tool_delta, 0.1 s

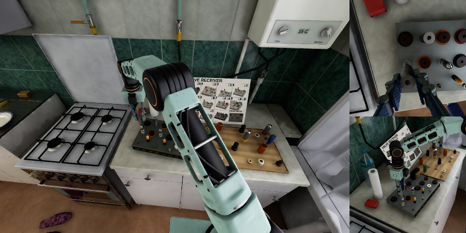R -192 536 557, 1 100 0, 100 -1 -1, 26. Base. Camera 712, 0 69 72, 100 0 0

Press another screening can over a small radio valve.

R500497507501500498492 B500500500
